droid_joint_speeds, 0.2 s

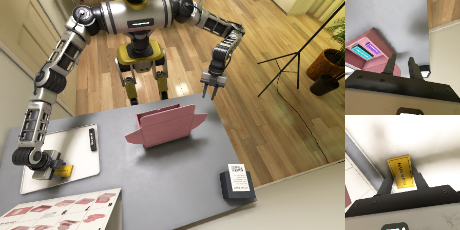R joints 64 42 -59 28 70 -75 -90, 540 -512 22, 6 -2 -100, -96 29 -7, 51. L joints 50 63 -46 122 70 -84 12, 435 243 182, 35 -17 -92, 60 80 8, 33. Torso joints 393. Base. Camera 799 -104 801, -44 20 -87, 31 95 6

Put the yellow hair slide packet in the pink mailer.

[0.00, 0.00, 0.00, 0.01, 0.00, 0.00, 0.00, 0.64, 0.00, 0.00, 0.00, 0.00, 0.00, 0.00, 0.00, 0.70, 0.000, 0.000, 0.000, 0.00]
